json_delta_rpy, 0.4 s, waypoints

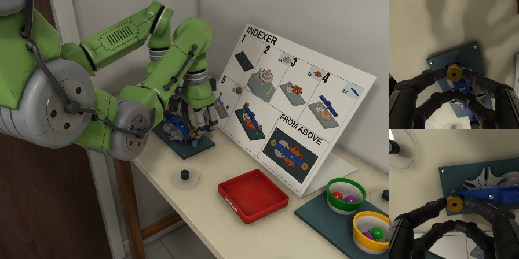R 501 34 58, 8 -1 -100, 9 100 0, 20, tips 19 -16 146, 18 19 146, -18 6 142, -18 -6 142. L 478 170 60, -5 -13 -99, 93 -36 0, 20, tips 18 18 146, 18 -18 146, -18 -7 142, -18 5 142. Base. Camera 66 -574 569, 47 68 -56, 82 -57 -1

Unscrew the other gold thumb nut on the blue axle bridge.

{"right": {"position": {"x": -7.6, "y": 15.2, "z": 1.7}, "rotation": {"roll": 0.0, "pitch": 0.0, "yaw": 55.7}, "grip": 0.04, "thumb": {"thumb_x": -0.1, "thumb_y": 14.3, "thumb_z": -6.0}, "index": {"index_x": 0.0, "index_y": -20.2, "index_z": -8.5}, "middle": {"middle_x": 0.0, "middle_y": -8.6, "middle_z": -4.5}, "ring": {"ring_x": 0.0, "ring_y": 8.7, "ring_z": -4.4}}, "left": {"position": {"x": 14.9, "y": 3.4, "z": 1.4}, "rotation": {"roll": 0.1, "pitch": -0.3, "yaw": 56.1}, "grip": 0.04, "thumb": {"thumb_x": 0.3, "thumb_y": -15.2, "thumb_z": -6.9}, "index": {"index_x": 0.0, "index_y": 20.4, "index_z": -8.4}, "middle": {"middle_x": 0.0, "middle_y": 9.4, "middle_z": -4.8}, "ring": {"ring_x": 0.0, "ring_y": -10.1, "ring_z": -5.6}}}
